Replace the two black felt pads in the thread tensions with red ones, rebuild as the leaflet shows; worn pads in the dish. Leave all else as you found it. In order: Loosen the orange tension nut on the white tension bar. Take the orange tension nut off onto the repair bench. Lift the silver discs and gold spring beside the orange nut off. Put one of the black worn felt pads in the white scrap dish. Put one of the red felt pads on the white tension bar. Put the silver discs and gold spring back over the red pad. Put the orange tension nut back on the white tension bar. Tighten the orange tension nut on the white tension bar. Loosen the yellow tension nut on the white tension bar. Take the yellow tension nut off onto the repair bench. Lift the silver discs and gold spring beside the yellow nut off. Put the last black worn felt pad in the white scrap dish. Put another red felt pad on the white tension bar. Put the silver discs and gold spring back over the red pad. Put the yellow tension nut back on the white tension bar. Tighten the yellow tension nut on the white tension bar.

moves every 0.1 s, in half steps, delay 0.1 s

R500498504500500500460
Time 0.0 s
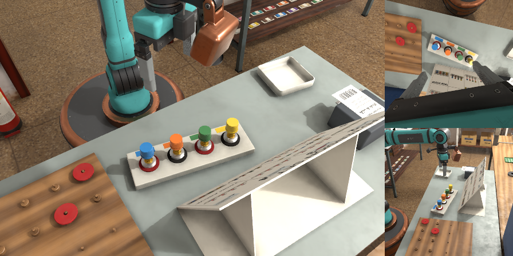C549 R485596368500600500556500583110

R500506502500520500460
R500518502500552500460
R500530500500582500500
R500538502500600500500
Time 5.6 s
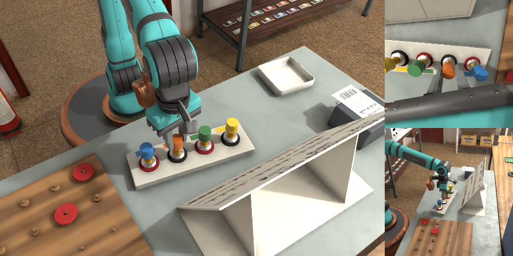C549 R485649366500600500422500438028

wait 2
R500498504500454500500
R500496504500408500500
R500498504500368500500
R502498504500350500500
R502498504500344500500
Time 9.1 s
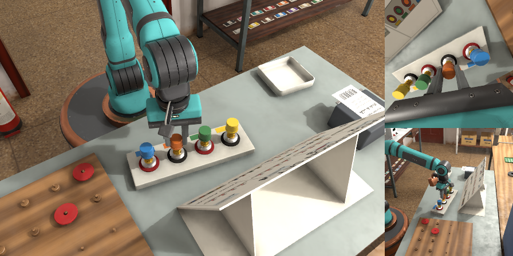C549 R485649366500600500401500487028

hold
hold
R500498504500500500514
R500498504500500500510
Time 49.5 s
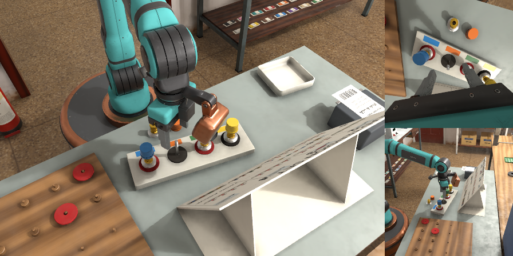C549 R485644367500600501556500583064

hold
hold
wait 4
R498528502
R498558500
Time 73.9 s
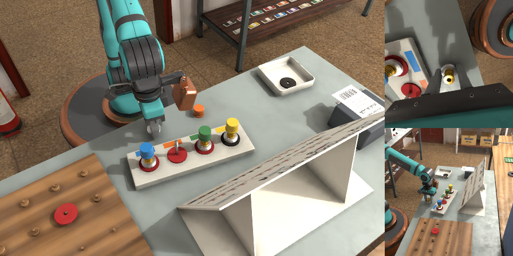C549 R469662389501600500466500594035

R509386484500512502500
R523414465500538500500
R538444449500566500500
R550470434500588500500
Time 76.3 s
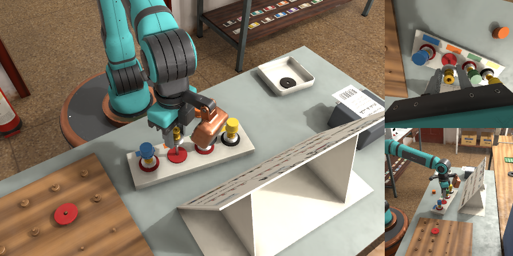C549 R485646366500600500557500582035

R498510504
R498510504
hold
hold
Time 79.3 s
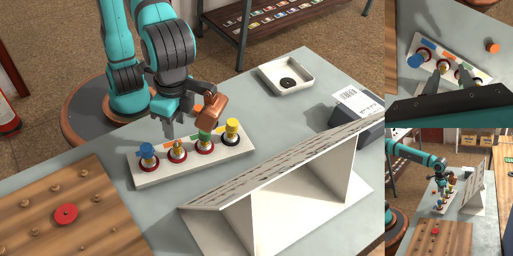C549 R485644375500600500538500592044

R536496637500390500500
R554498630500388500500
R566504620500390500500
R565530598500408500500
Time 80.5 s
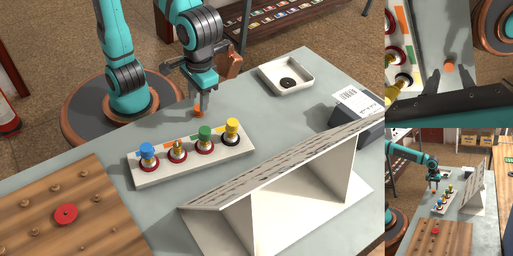C549 R499656406500600500448500585044

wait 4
R500524504
R502550506
R502556506
R502544504
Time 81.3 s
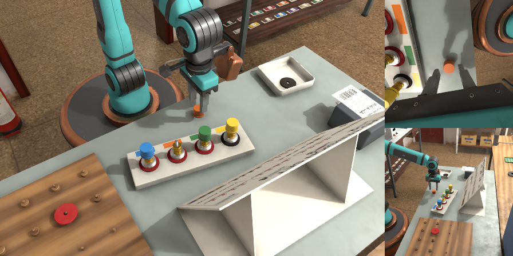C549 R499659406500600500448500585044

R502524504
R500512502
hold
hold
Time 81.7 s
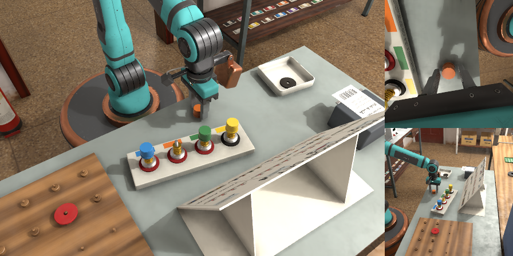C549 R499665406500600500448500585044

hold
R500498502500500498460
R500498502500500498460
R500498502500500500466
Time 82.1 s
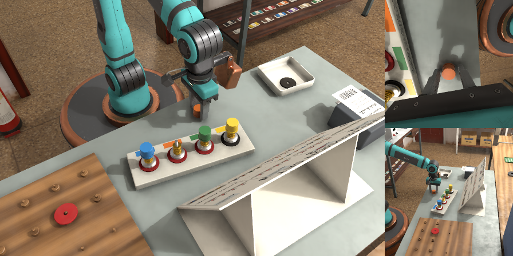C549 R499665406500600500448500585030

R498498502500500500500
hold
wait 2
R500472502
R500442502
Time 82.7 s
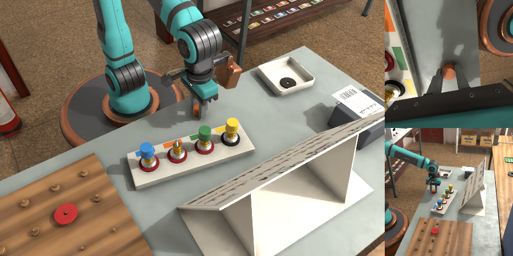C549 R499665406500600500448500585029

R500398500
R498370498500498500500
R493368482500484500500
R485386460500468500500
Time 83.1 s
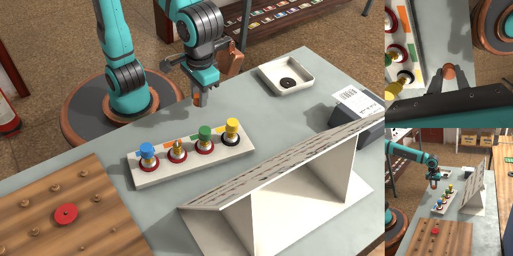C549 R499651406500600500447500585029

R474424429500440500500
R463458401500416502500
R454482381500398502500
R450492372498390502500
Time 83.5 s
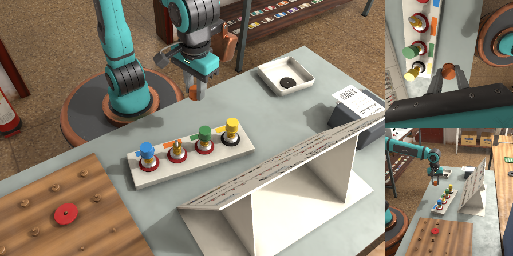C549 R496640396501600500424500565029

R448496368498388500500
R448500370498390500500
R456510387498404500500
R465518413498424502500
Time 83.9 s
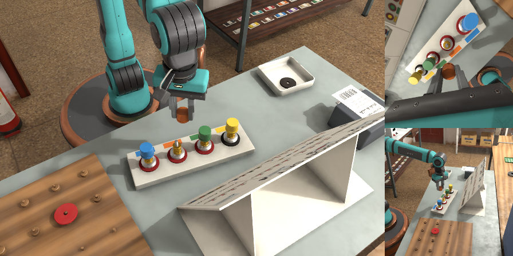C549 R489639376501600500401501513029

R478522447498452502500
R489522472
hold
R500508498
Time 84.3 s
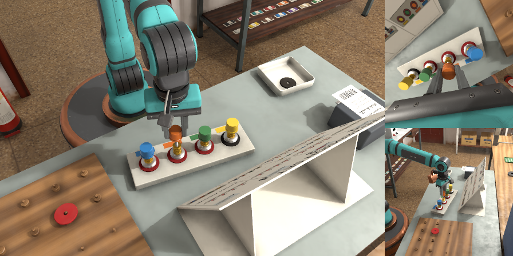C549 R485643367500600500401500486029

hold
hold
hold
hold
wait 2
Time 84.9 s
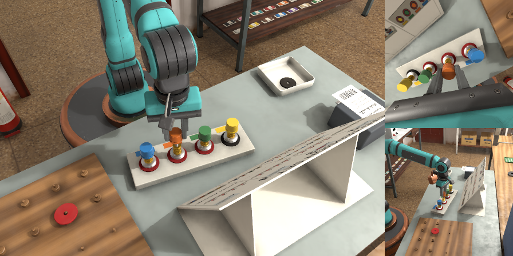C549 R485644366500600500401500486029

hold
R500500502
R500504502
R500508502
R500508504
R500510504
R500510504
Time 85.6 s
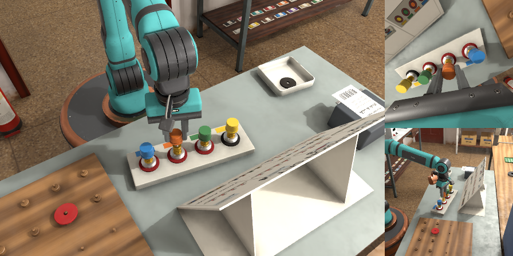C549 R485645366500600500401500486029

hold
hold
hold
hold
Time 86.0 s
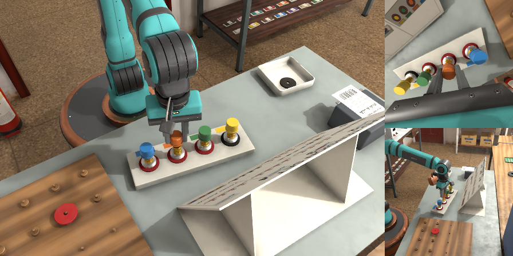C549 R485646367500600500401500486029

R498504502
R498510502
R500512502
R500510502500508500500
R500506504500546500500
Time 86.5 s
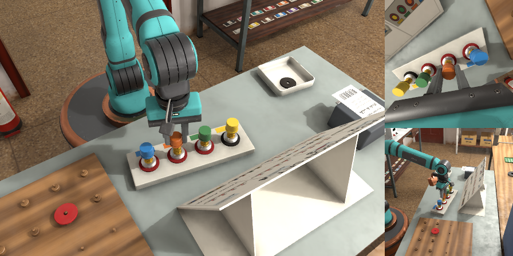C549 R485648366500600500401500486029

R500502504500590500500
R500502504500628500500
R500502502500648500500
R500502502500654500500
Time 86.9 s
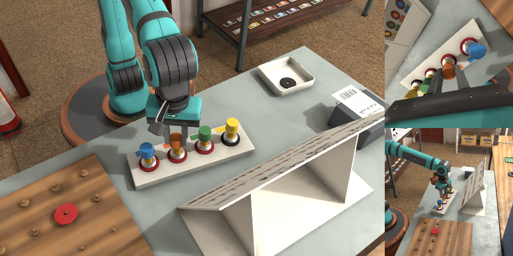C549 R485648366500600500402500519029

R500502502500658500500
R500502502500658500500
R500502502500660500500
R500502502500658500500
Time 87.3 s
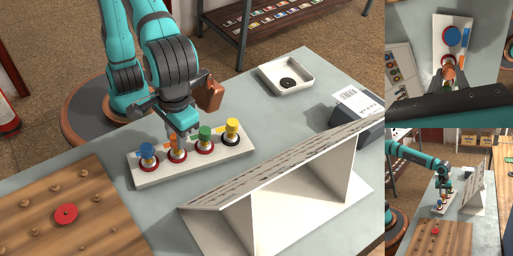C549 R485648366500600500446500584029

R500502502500658500500
R500502502500658500500
R500502502500660500500
R498502502500660500500
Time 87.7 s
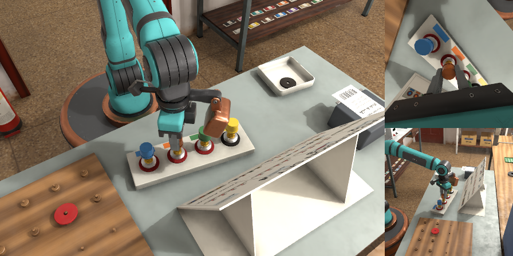C549 R486648366500600500534500594029

R498502502500660500500
R498502502500658500500
R498502502500658500500
R498502502500658500500
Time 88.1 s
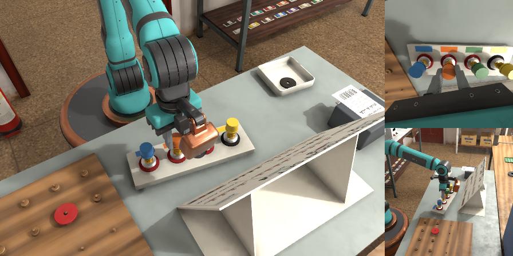C549 R485648366500600500592500538029

R498502502500660500500
R498502502500660500500
R498502502500660500500
R498502502500660500500
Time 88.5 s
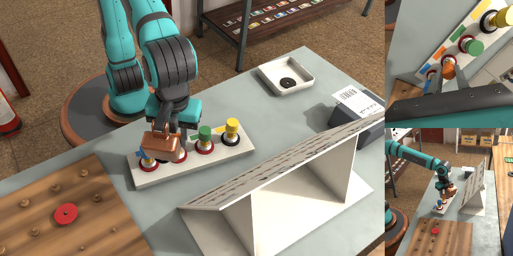C549 R485649366500600500595500468029

R498502502500658500500
R500502502500658500500
R500502502500658500500
R500502502500660500500
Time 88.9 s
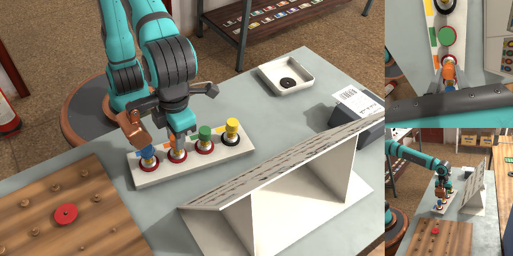C549 R485649366500600500532500405029

R500502504500660500500
R500502504500660500500
R500502504500652500500
R500502502500614500500
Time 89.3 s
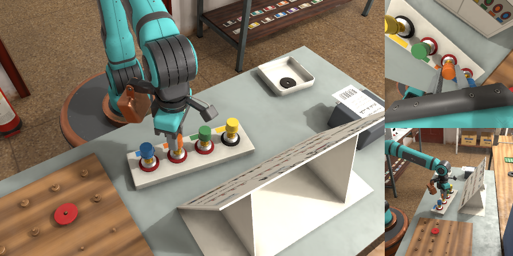C549 R485649366500600500461500408029

hold
R498502502
hold
hold
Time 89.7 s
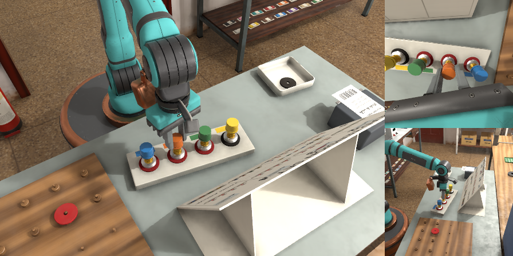C549 R485649366500600500422500437029

R498502502500502500500
hold
R500498502500500500500
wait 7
R500498502500500500514
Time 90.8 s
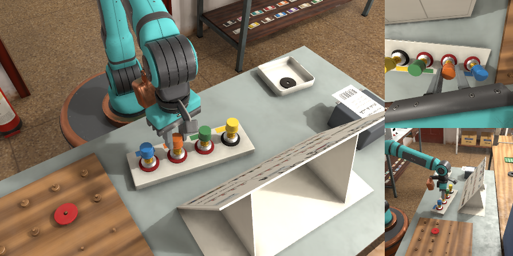C549 R485649366500600500422500438029

R500498502500500500510
hold
R498498504500472500500
R498500502500428500500
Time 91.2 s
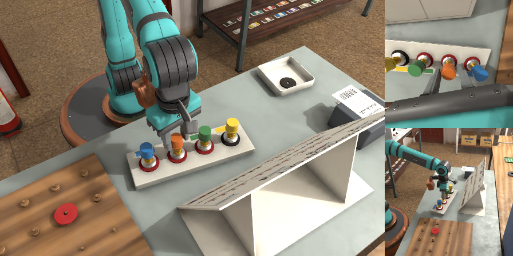C549 R485649366500600500423500437039

R498502502500384500500
R498500502500358500500
R500498502500348500500
R498496502500344500500
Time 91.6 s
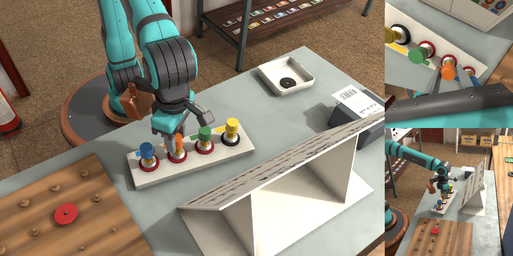C549 R485649366500600500466500406039

R500496502498344500500
R500498502498342498500
R500498504498342498500
R500498504500342500500
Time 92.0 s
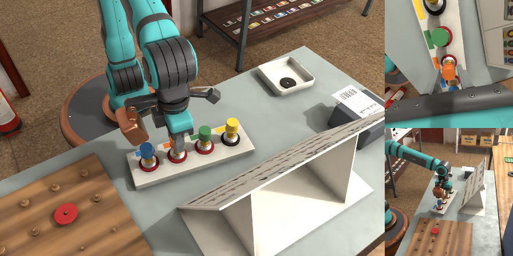C549 R485649366500600500555500416039

R500496502500342500500
R500496502500342500500
R500496502500342500500
R500496504498344500500
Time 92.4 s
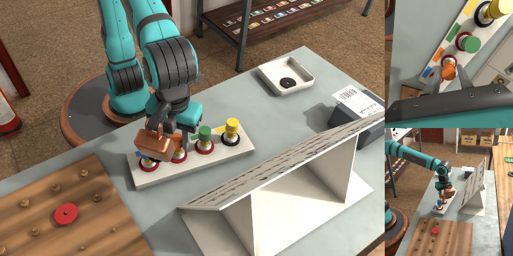C549 R485649366500600501596500473039

R500498504498344498500
R498498502500344498500
R498498502500342500500
R498496502500342500500
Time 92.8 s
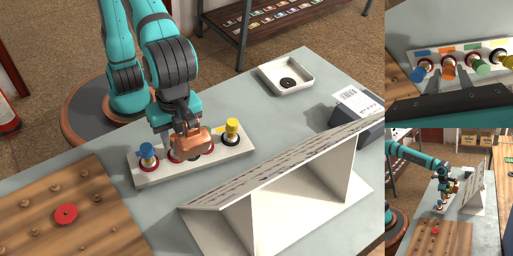C549 R485649366500600500580500560039

R500496504500342500500
R500496504500342500500
R500496502500342500500
R498496502500342500500
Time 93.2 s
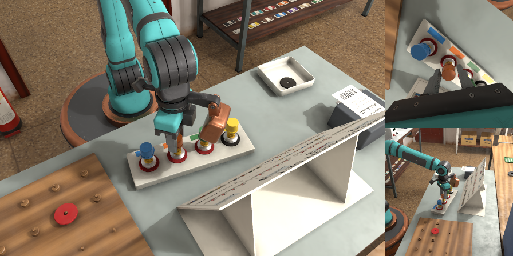C549 R485649367500600500510500600039

R498496502500342500500
R500496502500342500500
R500496502500342500500
R500498502500344500500
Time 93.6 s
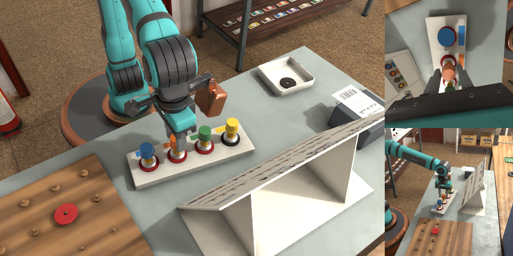C549 R485649366500600500433500575039

R500498502500344500500
R500498502500344500500
R500496502500370500500
R500496502500414500500
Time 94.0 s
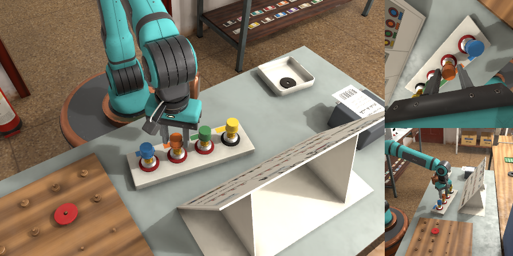C549 R485649366501600500400501504039

hold
hold
hold
hold
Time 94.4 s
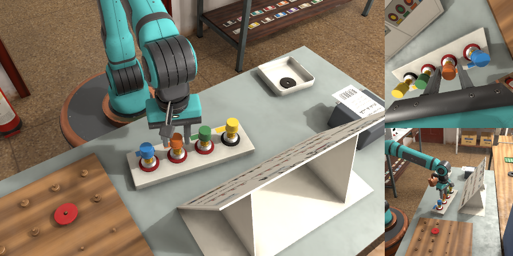C549 R485649366501600500401501486039

R498498502500500500461
hold
hold
hold
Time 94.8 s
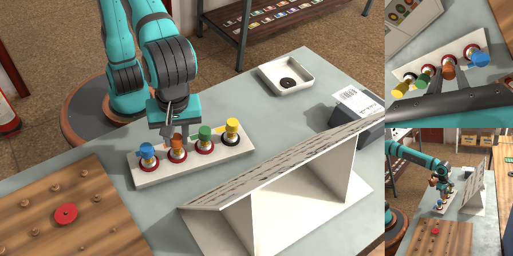C549 R485649366501600500401501485029

hold
R498498502500530500500
R498498502500574500500
R498498502500616500500
R498498502500642500500
R498498502500652500500
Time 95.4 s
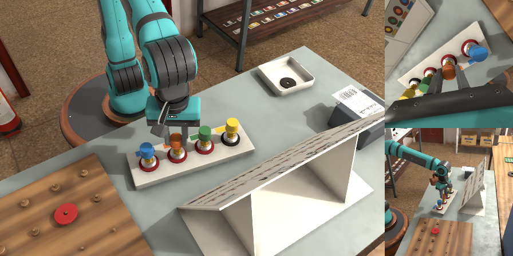C549 R485649366500600500402500521029

R500498502500658500500
R500498502500658500500
R500498502500660500500
R500498502500658500500
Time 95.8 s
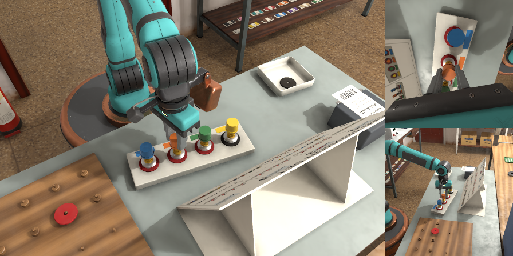C549 R485649366500600500439500580029

R498498502500658500500
R498498502500658500500
R498498502500658500500
R498498502500658500500
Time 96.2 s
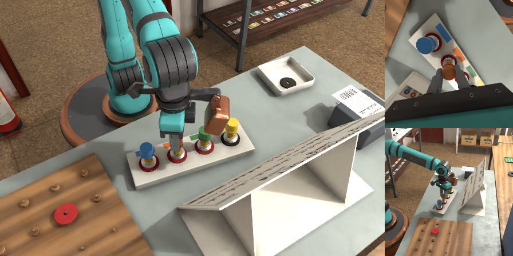C549 R485649366500600500528500596029

R498498502500658500500
R498498502500658498500
R498498502500658498500
R498498502500658498500
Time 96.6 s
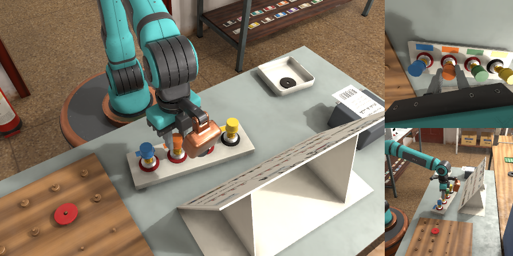C549 R485649366500600500584500554029

R498498500500658500500
R498498500500658500500
R498498502500658500500
R498498502500658500500
